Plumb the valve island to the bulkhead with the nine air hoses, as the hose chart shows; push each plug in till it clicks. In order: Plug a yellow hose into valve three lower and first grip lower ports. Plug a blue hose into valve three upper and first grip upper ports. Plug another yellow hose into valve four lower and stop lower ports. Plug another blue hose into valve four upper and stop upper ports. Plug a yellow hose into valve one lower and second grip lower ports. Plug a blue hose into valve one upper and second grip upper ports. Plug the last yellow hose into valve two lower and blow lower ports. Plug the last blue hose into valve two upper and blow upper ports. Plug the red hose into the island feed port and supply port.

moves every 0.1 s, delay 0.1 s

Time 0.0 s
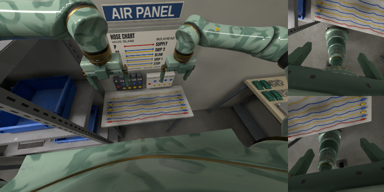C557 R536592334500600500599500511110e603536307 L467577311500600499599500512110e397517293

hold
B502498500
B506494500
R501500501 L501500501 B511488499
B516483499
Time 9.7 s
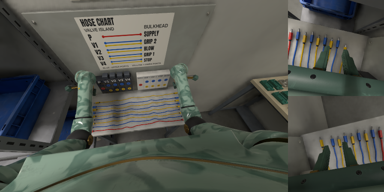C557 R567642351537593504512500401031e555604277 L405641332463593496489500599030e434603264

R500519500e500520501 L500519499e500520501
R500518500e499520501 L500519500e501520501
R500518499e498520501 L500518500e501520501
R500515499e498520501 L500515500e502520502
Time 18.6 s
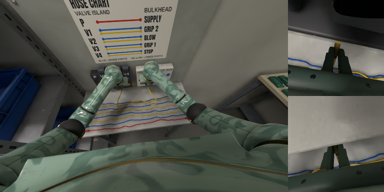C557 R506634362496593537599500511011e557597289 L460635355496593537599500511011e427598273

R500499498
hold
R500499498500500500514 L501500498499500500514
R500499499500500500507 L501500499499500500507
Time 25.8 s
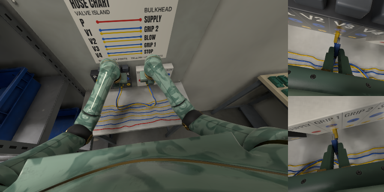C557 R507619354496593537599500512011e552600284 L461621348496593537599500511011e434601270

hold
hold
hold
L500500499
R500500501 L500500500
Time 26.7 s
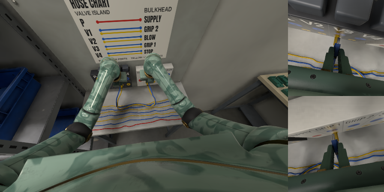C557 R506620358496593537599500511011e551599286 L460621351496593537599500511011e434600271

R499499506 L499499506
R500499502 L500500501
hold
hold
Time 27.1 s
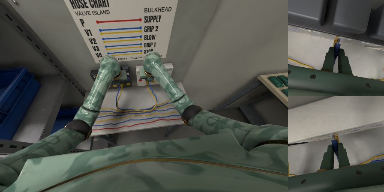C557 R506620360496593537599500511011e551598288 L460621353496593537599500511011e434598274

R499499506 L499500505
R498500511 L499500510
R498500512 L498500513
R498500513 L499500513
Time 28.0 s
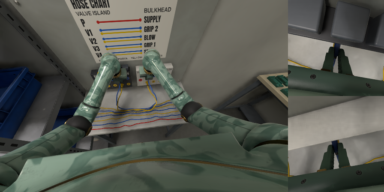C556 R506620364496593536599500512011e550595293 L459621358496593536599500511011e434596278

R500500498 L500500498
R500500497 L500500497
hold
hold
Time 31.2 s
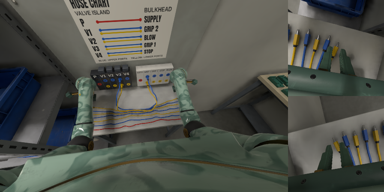C557 R567647347537593504510500401018e554606273 L404648326463593494486500599018e435607259

R499501500500497500500 L501501500500502500500
R498503500500493500500 L502503501500505500500
R498505499500490500500 L503505500500507500500
R498506499500488500500 L504506500501508500500
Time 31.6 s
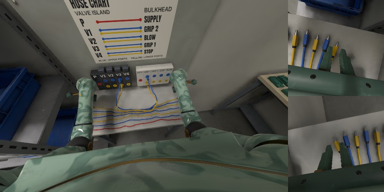C557 R567648347537593507518500402018e555607272 L404649326463593496491500600018e434607258

R498507499500487500500 L504506501501509500500
R497508500500488500500 L503507500500509500500
R499512500500493500500e513500497 L502512500
R500516499e511500499 L500516500
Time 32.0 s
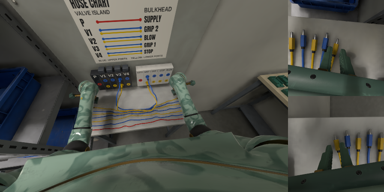C557 R566651347536592513535500406018e560608269 L406652327462593501504500600018e432608254

R500514500500500501500 L500514500
R500509500 L500510500
R500504500
L500502499
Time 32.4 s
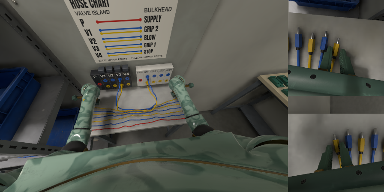C557 R566657347535593513535500406018e563608269 L406657327462593501504500600018e430608254

hold
hold
R500501499500500500482 L500502499500501499482
hold
L500502500500500500500
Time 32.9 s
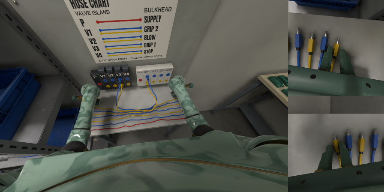C557 R566656347535593514535500406011e563608269 L406657327463593502504500600016e430608254

hold
hold
hold
R499491500 L501490500e499500500
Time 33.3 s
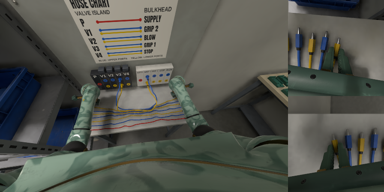C557 R566656347535593514535500407011e563608269 L406657327462593502504500600011e430608254

R498479499499498500500 L503476501501502500500
R495469499500492500500 L507462501505509501500
R492463498500485500500 L512452501508516502500
R490460497500480500500e499501497 L517446501510520503500e499504484
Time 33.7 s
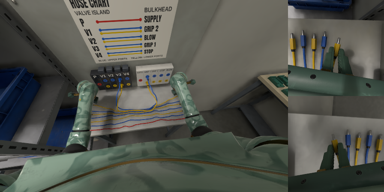C557 R564646347533593517544500410011e562609268 L408645327462592511514494599011e431609251

R488461497500478499500e500500498 L522445501511523504500e496503485
R485462496500477499500e496500499 L530447503511524506500e498502491
R483462495499476500500e490500500 L537452506509524507500e502500499
R482463495499476500500e486499503 L548465510505525507500e505499507
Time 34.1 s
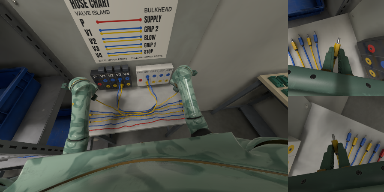C557 R558629345526592527572500430011e561609266 L420621328464585538548482586011e430611246

R479465497500476500500 L557479515502525507500e507497514
R473471501500476500500 L560490517498526506500e510496519
R467478504499476500500 L561496517495526505500e515494523
R463488509499476500500 L561499517492526504500e521491527
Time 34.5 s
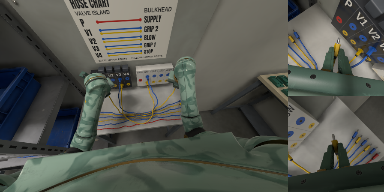C557 R547615345515593535592500461011e554608268 L444613334474582551579488561011e434609251

R462499513500476500500 L559501517489526503500e524488529
R470514516500476501500 L553511518487526501500e517486529
R480528516500477501500 L544522520487525500500
R489536515500482502500 L525534519490519500500
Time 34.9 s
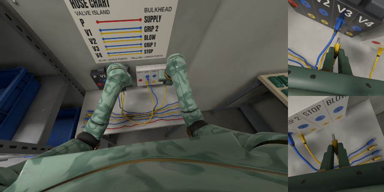C557 R533617351502593537600499497011e557606275 L469617342489589543596499527011e442605263

R495537513501489502500 L507541516494513499500
R498532510501495501500 L499538512497507498500
R500525507 L498528509
R501513503 L499515504
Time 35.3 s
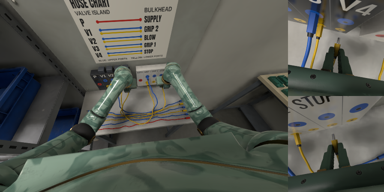C557 R531632356496593537599500511011e569604277 L473633349495593537599500511011e438601270

R501504500
hold
hold
L500500500
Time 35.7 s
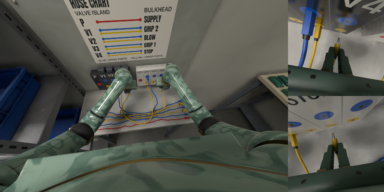C557 R531634357496593537599500511011e569604277 L472635350496593537599500511011e436601270

R501500500
hold
hold
R499500507 L499500506
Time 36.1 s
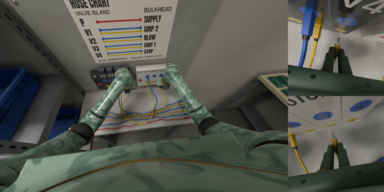C557 R531635357496593537599500511011e569604277 L472636350496593537599500511011e436601270

R498500514 L499500512
R498499515 L499499514
R498499511 L498499511
R499498506 L499499506
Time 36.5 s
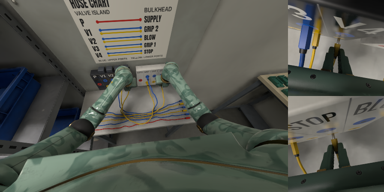C557 R530635362496593537599500511011e568602280 L472636354496593537599500511011e437599274

hold
R500499502
hold
R500499502 L500499501
R499499506 L500500505
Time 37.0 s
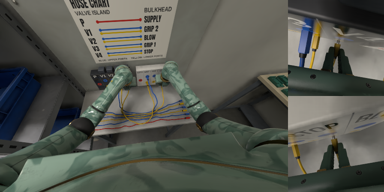C557 R530635363496593537599500511011e568602282 L472636355496593537599500511011e437598275

R499500511 L499500510
R498500514 L499500513
R498500515 L499500514
L499500511
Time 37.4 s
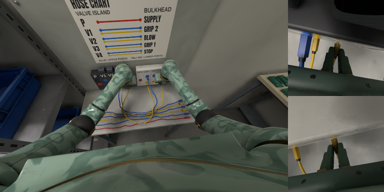C556 R530635366496593536599500511011e566600285 L471636359496593536599500511011e437596278

hold
hold
R500501504 L500500504e494501498
R500501498 L500500498
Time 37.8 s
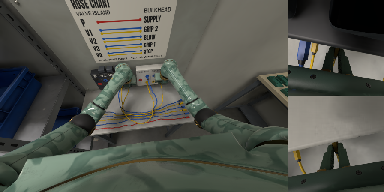C556 R530634367496594535599500511011e566600287 L471636359496593535599500511011e438596279

R500500497 L500500497
hold
R500500498
hold
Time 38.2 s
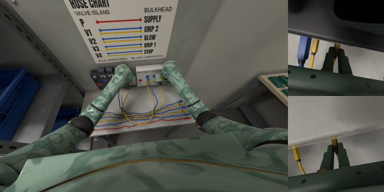C557 R530635364496593537599500511011e567601282 L471636357496593537599500511011e436597276

R500500498500500500515 L500500498500500500514
R500500499500500500507 L500500499500500500507
R500499501 L500500501
hold
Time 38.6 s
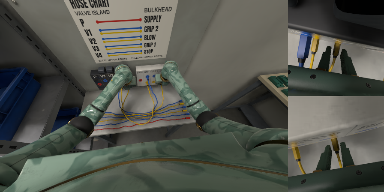C557 R530635364496593538599500511018e567601282 L471636357496593537599500511018e436597276

R500499499 L500498499
R501494490501500500500 L501489492501500500500
R503488480502501500500 L502479483502499501500
R505484475504507501500 L503469476506493501500
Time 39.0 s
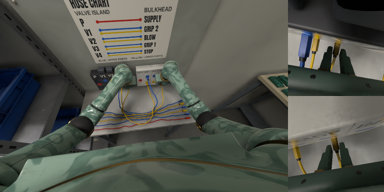C557 R530634363496592538599500511018e568602281 L472634356496593538599500511018e436597275

R507483475506513501500 L502463473510486500500
R512488478505519501500 L497461471513481500500
R518493482504523502500 L488464470515478499500
R522498485504524503500 L470478474514476497500e497514470
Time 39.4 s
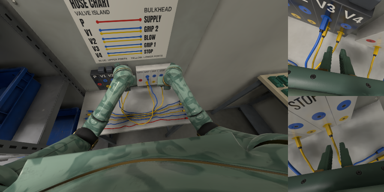C557 R533627353502589545600502493018e567607271 L472619344488587549596497529018e441604265

R524502488503524503500 L453494479512475496500e480512471
R524506491501524502500 L443502482509474495500e478511471
R524509492500525502500e492504489 L440504483506474493500e485509473
R525512493499525502500 L439506482501475492500e494506478
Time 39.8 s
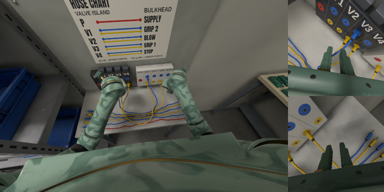C557 R544628347514588546590507458018e565610263 L454614335474578557578483560018e436609252

R524514494497524502500 L440510482496475492500e503504485
R522516494495524502500 L444520483491475493500e509501494
R521516495495524501500 L449531484487476493500e510500502
R520516495495523500500 L458539486485477494500e509498508
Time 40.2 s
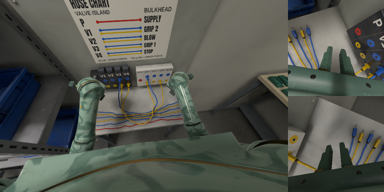C557 R554634344526590534568508427018e559611261 L428619327465584541548479585018e436611245

R520516495494523500500 L465543488485477496500e506497513
R519515496495521500500 L470542490488478497500e499497512
R517514497496519500500 L472539491491481498500e493498509
R516513497498514500500 L477531492495486499500e489499503
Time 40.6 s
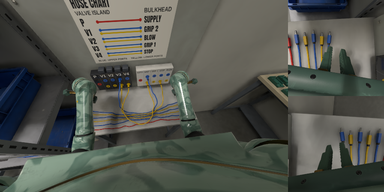C557 R563642342534593516538502408018e553610264 L411637322463592509515496599018e438610249

R515512496500508500500 L483523494499492500500
R510506497500504500500 L491512497501496500500
hold
R499500500 L500501500500500500500
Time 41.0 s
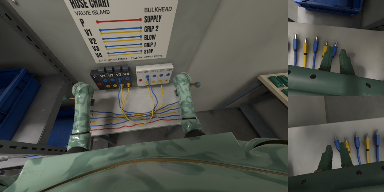C557 R569646341536593509524500403018e553610265 L403647320463593500501500600018e433610249

hold
hold
L500499499
R500501500500499500500 L502504500500502500500
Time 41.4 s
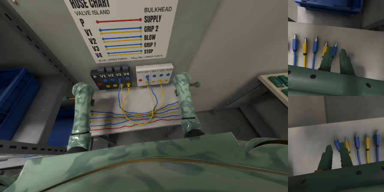C557 R569646341536593509524500403018e553610265 L403648320463593500501500600018e433610249

R499504500500496500500 L506514501500507500500
R499507499500493500500 L507515500500507500500
R499509499500491500500 L504508499500503500500
R498512500501493500500 L501505500
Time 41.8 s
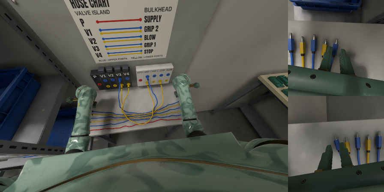C557 R569649341536593511531500405018e556610264 L405652320463593503508500600018e431611247

R499517500501497500500 L500510500
R500516500500499500500 L500512500
R500512500 L500510499
R500507500 L500506500
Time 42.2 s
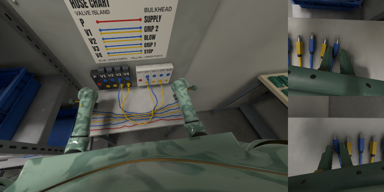C557 R568656341535593513536500407018e559611262 L406657320463593503508500600018e430611246

hold
L500502500
hold
R500501500500500500482 L500502500500500500482
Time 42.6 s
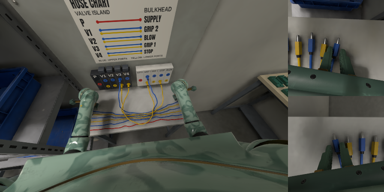C557 R568657341535593514536500407018e560611262 L405657320463593503508500600018e429611247

hold
hold
hold
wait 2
R499490500499500500500e499499501 L501490500500501500500
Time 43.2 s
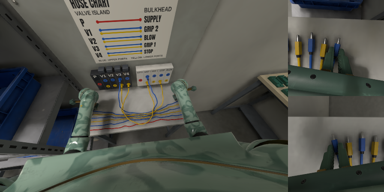C557 R568656341535593514536500407011e560611262 L405657320462593503508500600011e429611247

R498478500499498500500 L503476501501503500500
R495469500498491500500 L507461503504509501500e503501495
R492465500497484500500 L512452506507516502500e499502492
R488463501497479500500 L518447508509522503500e498501492
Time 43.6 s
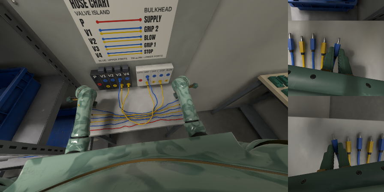C557 R567648341534593515542499409011e558610262 L407648320463592509515497599011e431611245

R486463501496476500500 L524445510509525504500e499500496
R484464500497475501500 L532448512508526505500e502499504
R481465500498475501500 L540454515506526505500e506499512
R479466501499475501500 L550467517502526505500e510497518
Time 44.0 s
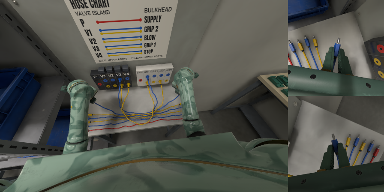C557 R561632342527594522571496430011e555610264 L418624325465587534550486585011e431611244

R476468503499475502500 L557480519499527505500e514495521
R472473505500475502500 L560490519495527504500e518493524
R469479508502475501500 L559496518492527503500e521491526
R466487511503475502500 L559497518491527501500e524489528
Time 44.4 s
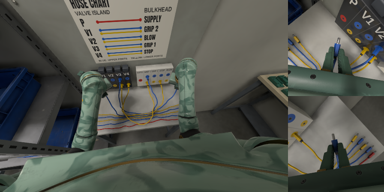C557 R550618343515594529592497462011e548608267 L442614333475586545581492559011e437609253

R465495514503476502500 L558499519490526500500e524486529
R469502518503477502500 L551504521491524500500e513485529
R476507521502480502500 L540510524494520500500
R484511521501487501500 L522515523497513499500
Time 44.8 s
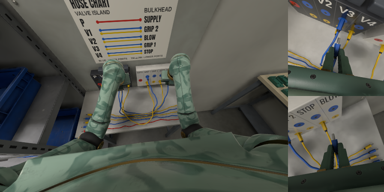C557 R535615349502593537600499498011e552607273 L467615341490592539597500524011e446603265

R491512519501493501500 L506516520499507499500
R497507511 L499510511
L499503503
hold
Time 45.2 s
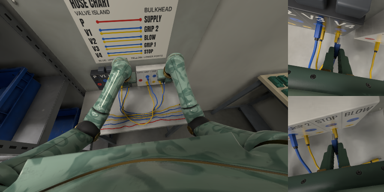C557 R531620357496593537599500511011e559604278 L472621349495593537599501511011e442599272

hold
R500500500
hold
hold
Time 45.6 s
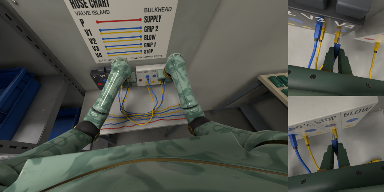C557 R531620357496593537599500511011e559604278 L472621350496593537599500511011e442599272

hold
R499500507 L500500505
R497500513 L499500511
R497500514 L499500513500500499500
R499499511 L499499511
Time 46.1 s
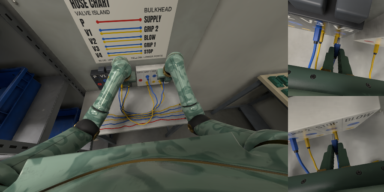C557 R530620360496593537599500511011e559603281 L472621352495593537599501511011e442598274

R500498506 L499499506
hold
hold
hold
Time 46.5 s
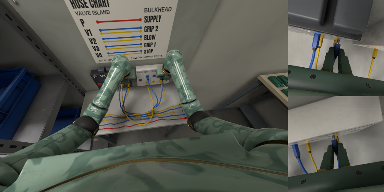C557 R530620363496593537599500511011e558601283 L472621355496593537599500511011e441596277

R499500506 L499499506
R499500511 L499500511
R499500513 L499500513
R499500514501500500500 L499500513
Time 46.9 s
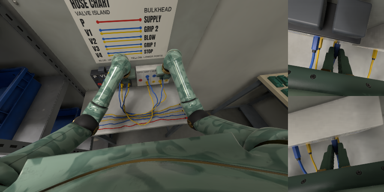C557 R530620365496593537599500511011e558601285 L471621357496593537599500511011e441595279

R499500511 L499500511
hold
hold
R500500504 L500500503
